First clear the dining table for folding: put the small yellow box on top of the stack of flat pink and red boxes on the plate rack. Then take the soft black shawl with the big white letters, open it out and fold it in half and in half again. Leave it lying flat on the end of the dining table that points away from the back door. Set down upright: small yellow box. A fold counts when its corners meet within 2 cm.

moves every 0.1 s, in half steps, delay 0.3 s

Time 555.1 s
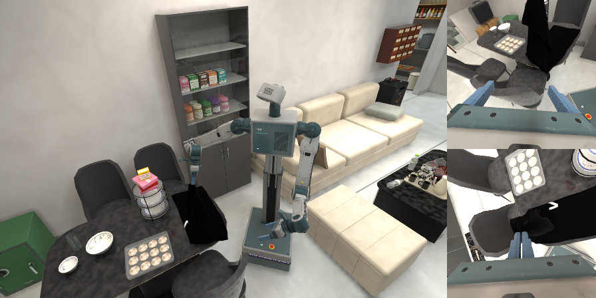C534 R436748515482592465480531593003e425734613 L536775440421556524546529584110e607775508

R487552542518506500500
R489548541518506498500
R492532530
hold
hold
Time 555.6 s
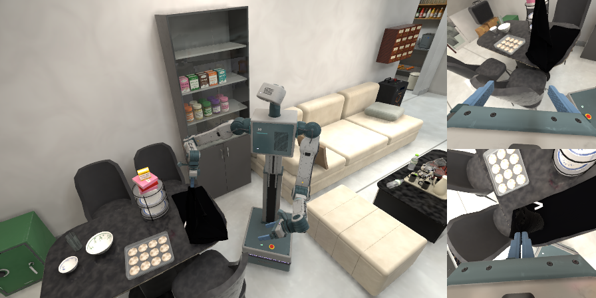C534 R433759522482596478485519597003e425732619 L536775440421556524546529584110e607775508

hold
hold
hold
hold
R501496504502502500500
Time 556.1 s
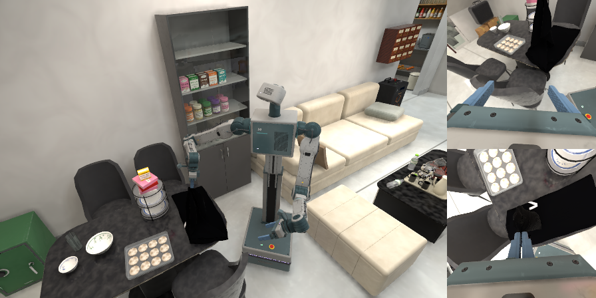C534 R431764526482597483486515598003e425731622 L536775440421556524546529584110e607775508

hold
hold
R502496502500500502500
hold
hold
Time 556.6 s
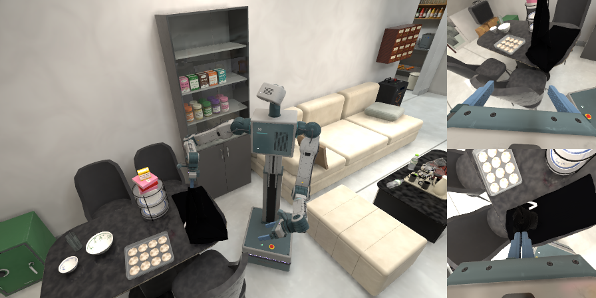C534 R431764526483597484487514598003e425731621 L536775440421556524546529584110e607775508

hold
hold
hold
hold
hold
